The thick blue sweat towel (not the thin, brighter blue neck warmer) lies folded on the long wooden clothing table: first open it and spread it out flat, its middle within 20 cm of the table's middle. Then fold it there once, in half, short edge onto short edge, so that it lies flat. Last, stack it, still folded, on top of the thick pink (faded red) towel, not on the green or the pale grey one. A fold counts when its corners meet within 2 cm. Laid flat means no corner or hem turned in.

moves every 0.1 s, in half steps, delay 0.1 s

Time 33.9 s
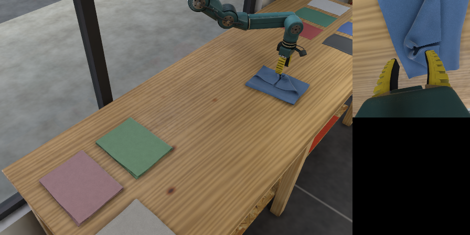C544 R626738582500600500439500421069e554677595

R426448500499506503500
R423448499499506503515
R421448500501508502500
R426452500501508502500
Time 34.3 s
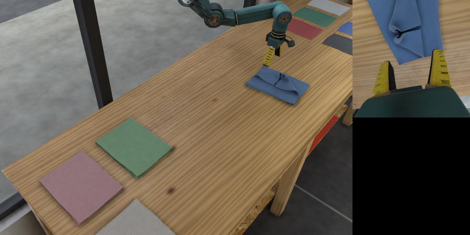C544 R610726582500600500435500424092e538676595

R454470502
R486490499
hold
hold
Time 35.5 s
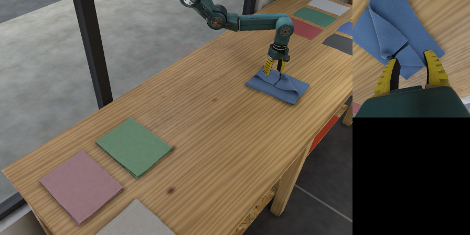C544 R613737568498600500408499461059e542677593

R531546463499536498500
R528546469499532498500
R517546481499518498500
R509540492499506498487
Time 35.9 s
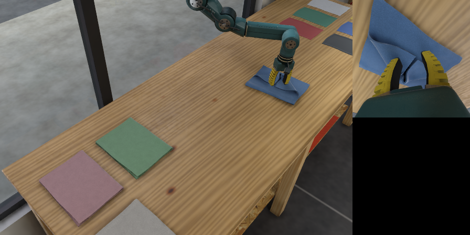C544 R620747561498600501401499484051e552679590

R506524499
R512508500499500498481
R513502502
R514502503499500498490
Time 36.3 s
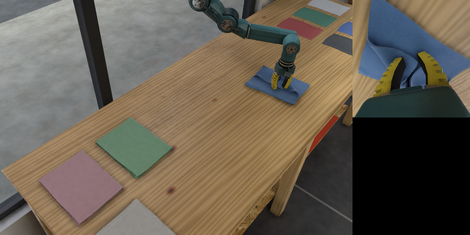C544 R622751560499600500401499485027e555679590

R514502503499500498490
R514502503500500500490
R515504502500500500491
R513504502500500500493
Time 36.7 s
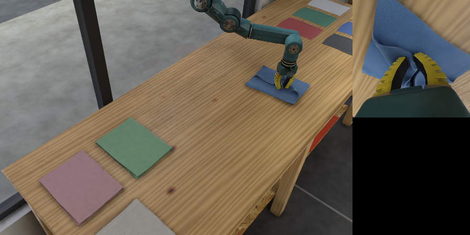C544 R625752561499600500401499485012e557679590

R507498500500500500495
R505492501
R518476503
R535462505
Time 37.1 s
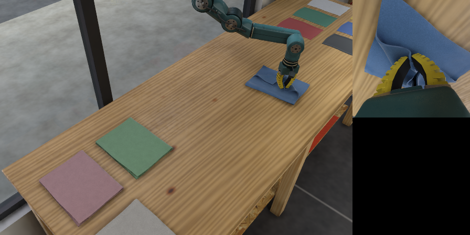C544 R627751561499600500401499485003e559678589

R551464507
R554480509
R562494510
R562506510
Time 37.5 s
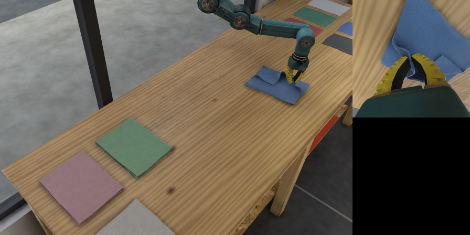C544 R638745563499600500401499485003e568675589

R556522508
R544532507500500500517
R525520504
R508504502499500498535
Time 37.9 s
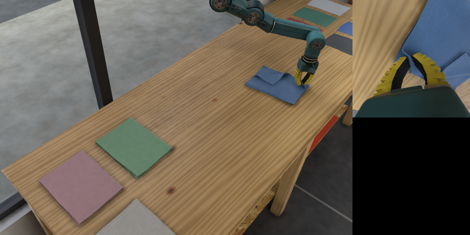C544 R649749565498600500401498485014e581670588

R500496500
R500494500499500498522
R502488499
R496480500500498500500
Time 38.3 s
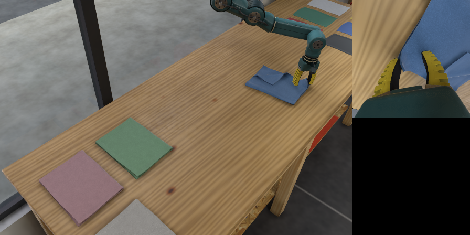C544 R650748565500600499401499485053e582669588

R487458501500494500500
R475440505500490500500
R453450511501482502500
R439468515501472502505
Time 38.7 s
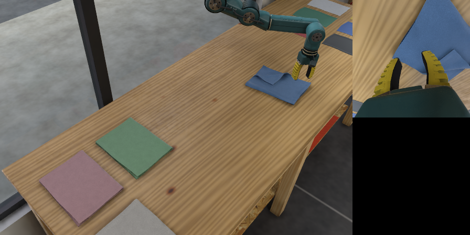C544 R646738566500600499402500479053e577670589

R429480517501466502500
R424482517501464502505
R422482518501466502500
R425482519501466502500
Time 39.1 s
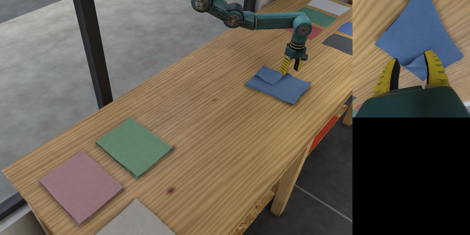C544 R630733569500600500410500456061e560674592

R425482519501466502500
R424482517501466502505
R424482517501466502500
R430482516499468503500
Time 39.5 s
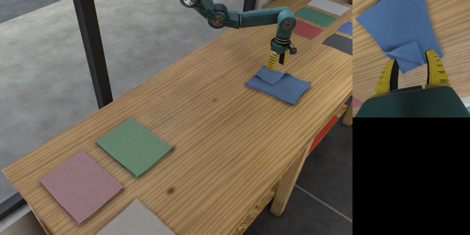C544 R614729573501600500424500434067e543676594

R455490510499478503500
hold
hold
hold
